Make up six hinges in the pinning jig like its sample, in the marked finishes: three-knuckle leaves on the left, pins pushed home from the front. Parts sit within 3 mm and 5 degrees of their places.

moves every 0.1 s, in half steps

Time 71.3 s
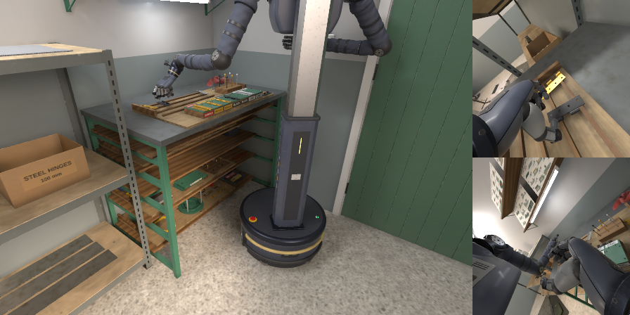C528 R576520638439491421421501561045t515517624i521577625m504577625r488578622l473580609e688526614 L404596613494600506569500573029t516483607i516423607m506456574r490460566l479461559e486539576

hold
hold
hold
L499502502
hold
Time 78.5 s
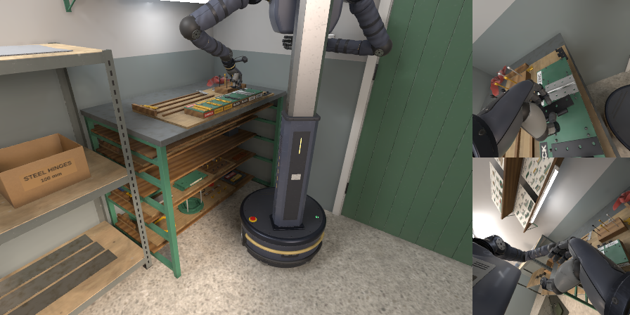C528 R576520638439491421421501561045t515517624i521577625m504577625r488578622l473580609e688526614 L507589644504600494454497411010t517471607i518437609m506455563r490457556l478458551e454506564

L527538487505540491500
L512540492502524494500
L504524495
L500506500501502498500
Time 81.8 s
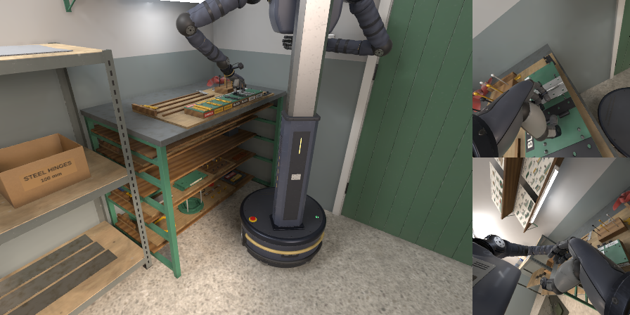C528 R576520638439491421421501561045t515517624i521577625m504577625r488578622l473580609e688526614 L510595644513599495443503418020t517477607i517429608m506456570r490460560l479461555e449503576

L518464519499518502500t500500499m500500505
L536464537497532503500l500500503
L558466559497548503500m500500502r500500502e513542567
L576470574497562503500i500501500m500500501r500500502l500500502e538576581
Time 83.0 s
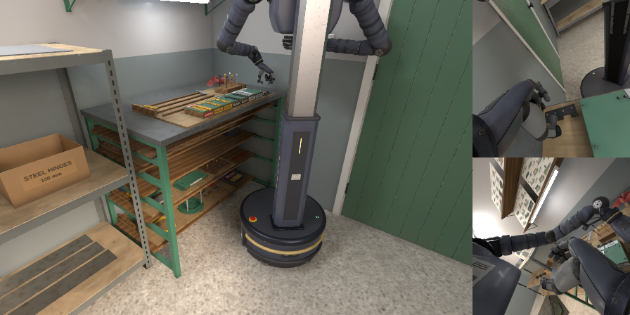C528 R576520638439491421421501561045t515517624i521577625m504577625r488578622l473580609e688526614 L553592687497599491408501539019t517477606i517429607m506456574r490460566l479461559e488526640

L529542534503542500500
L514542518503524500500
L503526505
L500508500502502501500
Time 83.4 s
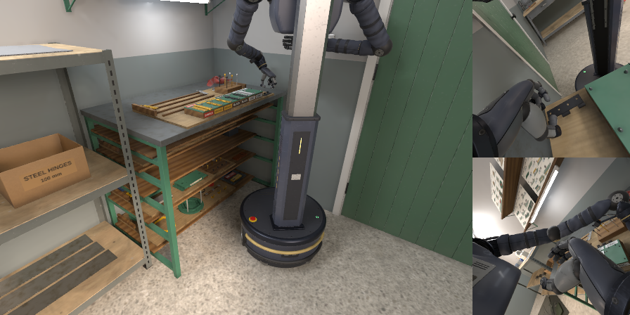C528 R576520638439491421421501561045t515517624i521577625m504577625r488578622l473580609e688526614 L556599691496600492415501553019t517477606i517429607m506456574r490460566l479461559e502525648

hold
hold
L495512493t499504500i499496500
L490524484
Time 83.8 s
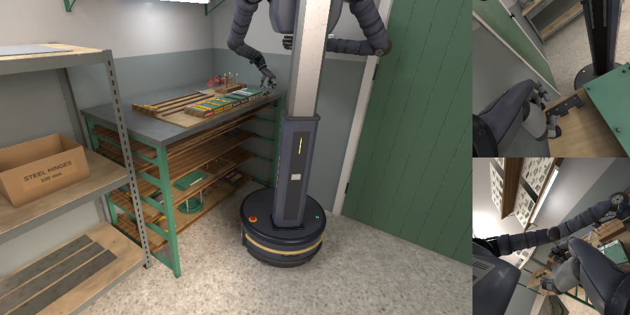C528 R576520638439491421421501561045t515517624i521577625m504577625r488578622l473580609e688526614 L556600690495600492416500554020t517478606i517429607m506456574r490460566l479461559e502525648

L487528481
L489524482i500499500
L494524489
L498522496
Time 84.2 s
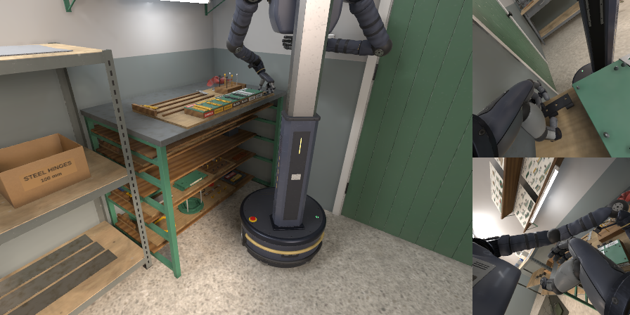C528 R576520638439491421421501561045t515517624i521577625m504577625r488578622l473580609e688526614 L553606687495600492415500553025t516481606i516426608m506456574r490460566l479461559e501528645

L502516501
L502510501
L500504500
Lt501500500
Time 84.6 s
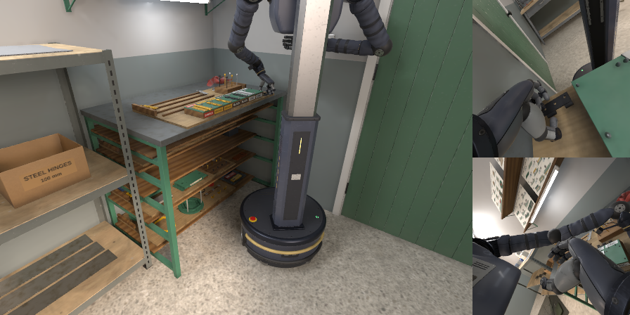C528 R576520638439491421421501561045t515517624i521577625m504577625r488578622l473580609e688526614 L554608687495600492415500553025t516481606i517426607m506456574r490460566l479461559e503528645

hold
hold
Lt500497500i500504500
Lt500496500
Li500505500
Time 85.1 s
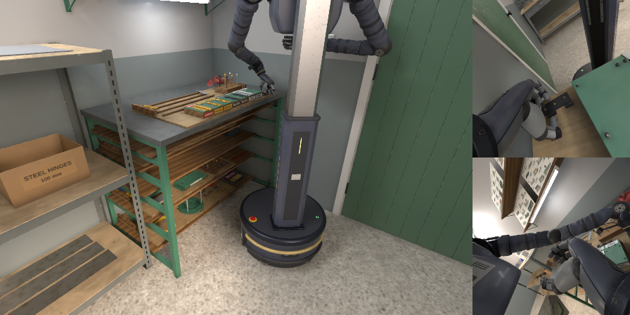C528 R576520638439491421421501561045t515517624i521577625m504577625r488578622l473580609e688526614 L554608687495600492415500553022t517479606i517428607m506456574r490460566l479461559e503528645

L500502500i500504500
Li500504501
Lt500497501i500504501
Lt500500501i500500501
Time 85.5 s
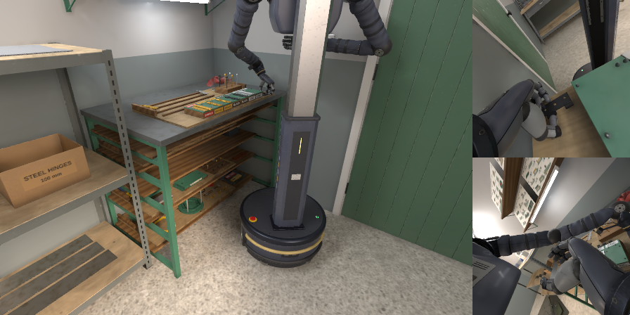C528 R576520638439491421421501561045t515517624i521577625m504577625r488578622l473580609e688526614 L554608687495600492415500553018t517477606i517432608m506456574r490460566l479461559e503528645

Lt500498499i500502499m500500499r500500499l500500499
Lt500497498i500503498m500500497r500500497l500500497
Lt500497499l501500497
Lt501497500i501505499m500500497r500500497
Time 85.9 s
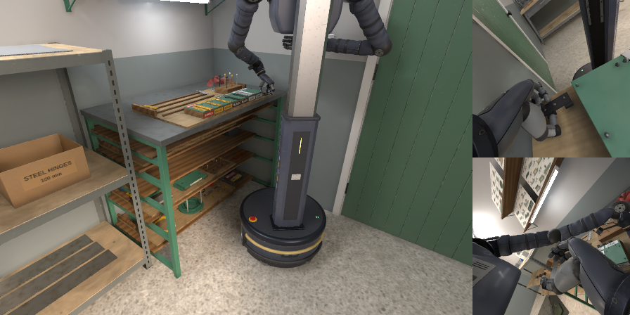C528 R576520638439491421421501561045t515517624i521577625m504577625r488578622l473580609e688526614 L554608687495600492416500553017t517476606i517432607m506456571r490460563l479461557e503528645

Lt500497500m500500497r500500497l501499498
hold
Lm500500497r500500497l500500498
Lt500497499m500500497l500500498
Lt500496499i501506498m500500497r500499498l500500498
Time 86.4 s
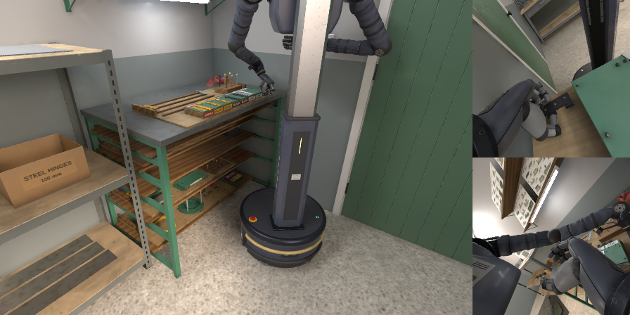C528 R576520638439491421421501561045t515517624i521577625m504577625r488578622l473580609e688526614 L554608687495600492416500553017t517476606i517432608m506456567r490460560l479460554e503528645

L500498500t500494498i501508497m500500497r500499498l500499498
L500494500l500499498
L500484500t500493498i501509497m500499498r500499498
L498474499l500499499
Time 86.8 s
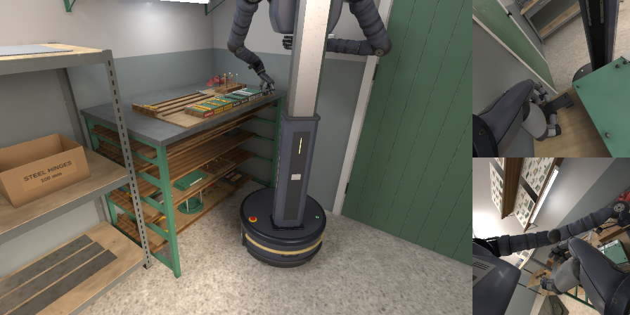C528 R576520638439491421421501561045t515517624i521577625m504577625r488578622l473580609e688526614 L554607687495600492415500553017t517475606i517432608m506456564r490459558l478459552e502528645

L498464499
L500456497500502500500i502509496r499499499l500499499
L491448486500516500500
L480444469499532502500
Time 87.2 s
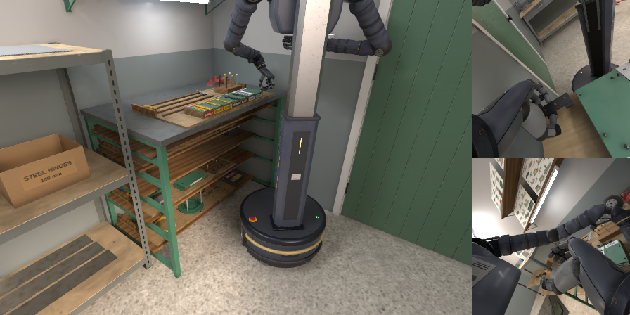C528 R576520638439491421421501561045t515517624i521577625m504577625r488578622l473580609e688526614 L553597686495600493418500558017t517475607i517432609m506455563r490458556l478458551e496526644

L467448450499546504500
L457456433499556507500e454480497
L449462421499560507500
L442466415499560510500
